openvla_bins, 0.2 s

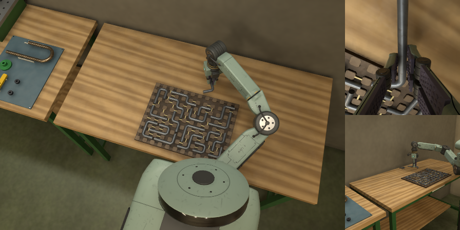R 193 -173 1439, 4 39 92, 98 -19 4, 13. Base. Camera 1332, -3 -39 -92

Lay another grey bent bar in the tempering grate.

126 137 124 127 117 102 1 128 128 128
